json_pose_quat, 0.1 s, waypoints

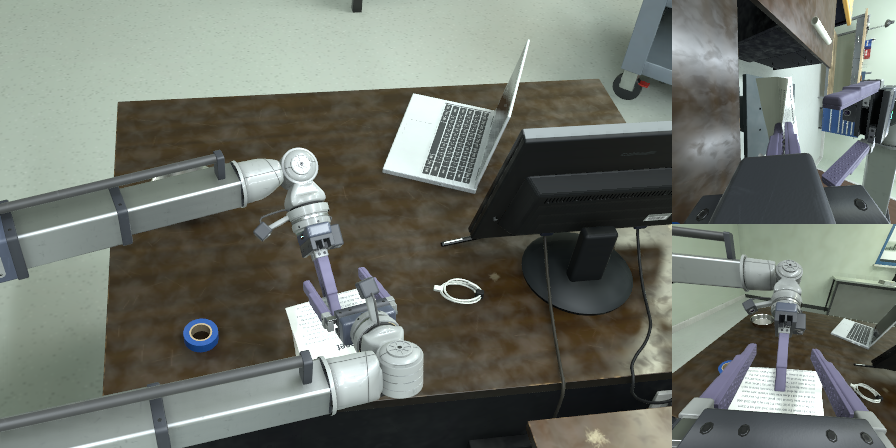R 770 166 254, -20 93 -29, 98 21 0, 80. L 770 165 187, 18 -80 -57, 12 -56 82, 2. Camera 591 -715 1260, 14 70 -70, 99 -15 5
{"right": {"position": [0.770, 0.166, 0.254], "rotation": [0.462, -0.505, -0.626, -0.373], "gripper": 0.080}, "left": {"position": [0.770, 0.165, 0.187], "rotation": [0.460, 0.882, 0.094, 0.051], "gripper": 0.002}}

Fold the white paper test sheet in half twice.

{"right": {"position": [0.771, 0.166, 0.254]}, "left": {"position": [0.771, 0.165, 0.208], "rotation": [0.505, 0.857, 0.091, 0.055], "gripper": 0.000}}
